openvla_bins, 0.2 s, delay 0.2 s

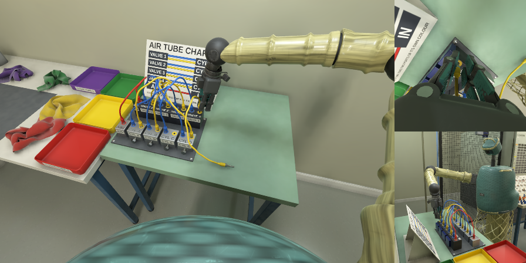R 30 -112 774, -17 67 72, 18 74 -65, 18. Camera 1450, 0 -65 -76

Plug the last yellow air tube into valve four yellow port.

128 128 128 128 128 128 0
